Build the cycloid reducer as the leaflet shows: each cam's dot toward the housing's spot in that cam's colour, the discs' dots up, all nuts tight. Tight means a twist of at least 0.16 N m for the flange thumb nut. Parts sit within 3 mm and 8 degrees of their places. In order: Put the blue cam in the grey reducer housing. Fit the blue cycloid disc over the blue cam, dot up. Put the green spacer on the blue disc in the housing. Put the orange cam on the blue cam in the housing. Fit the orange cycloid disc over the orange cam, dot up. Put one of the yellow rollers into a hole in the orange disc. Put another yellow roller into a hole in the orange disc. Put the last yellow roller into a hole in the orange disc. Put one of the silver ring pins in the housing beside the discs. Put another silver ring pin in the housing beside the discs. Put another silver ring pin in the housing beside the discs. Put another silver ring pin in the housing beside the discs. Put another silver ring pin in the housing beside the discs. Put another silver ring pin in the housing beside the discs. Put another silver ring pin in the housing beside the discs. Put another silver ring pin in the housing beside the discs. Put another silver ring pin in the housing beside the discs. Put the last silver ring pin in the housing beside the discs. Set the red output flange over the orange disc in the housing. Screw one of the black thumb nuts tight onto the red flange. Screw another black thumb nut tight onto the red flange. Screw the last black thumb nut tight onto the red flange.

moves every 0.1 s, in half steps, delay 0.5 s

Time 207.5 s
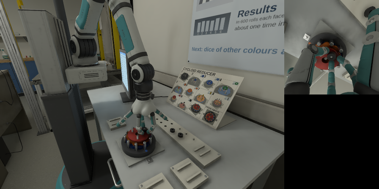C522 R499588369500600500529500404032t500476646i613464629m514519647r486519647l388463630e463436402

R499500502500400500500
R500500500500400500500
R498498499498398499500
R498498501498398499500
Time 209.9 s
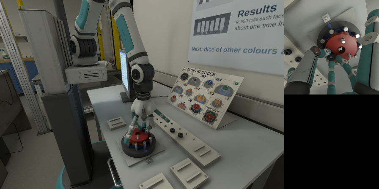C522 R499588369500600500444500583020t500483646i611464631m510514647r489515646l389464631e463436402

R500496500500600500500i495501503r511482488l507502504
R498496499500600500500i494502503l507502504
R498498499500600500500
R498496499500600500500t500521487i496501502m484483486l505502503
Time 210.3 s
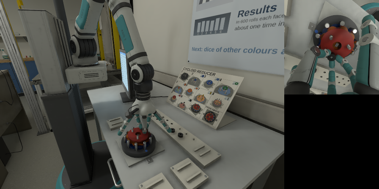C522 R499588370500600500505500600019t500483645i603467637m511513647r490515646l396466637e463436402

R498496499500600500500i495501502r510482488l504502502
R498496499500602500500
R498496499500602500500
R498498499500600500500i498501501m484484486l502500501
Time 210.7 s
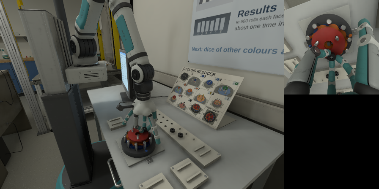C522 R499588370500600500579500561018t500484645i595469642m511513646r490515646l405469642e463436402

R498498499500600500500
R498496499500600500500
R498496499500600500500
R498498499500600500500
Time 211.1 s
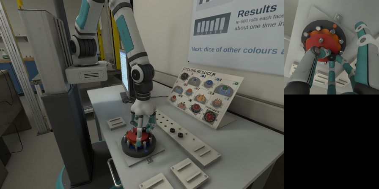C522 R499588370500600500600500497018t500483645i591470644m511513646r490515646l409471645e463436402

R498498499498600499500
R498496499498600499500
R498496499500600500500
R496498499501602498500
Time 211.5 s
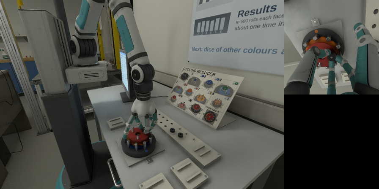C522 R499588370500600500570500428018t500483646i589471645m511513646r490514646l411471645e463436402

R496498499501602498500
R498496501500600500500
R498496501500600500500
R498498501500600500500
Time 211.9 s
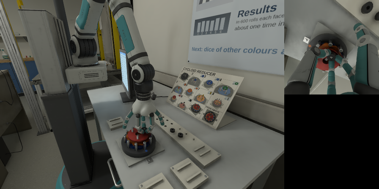C522 R500588370500600500491500400018t500483646i589471645m510513646r490514646l411471645e463436402

R498498501500600500500
R498496501500600500500
R498496501500598500500t501516490m488488491r508486492
R498498501500588500500t500506497m496496497r503495497
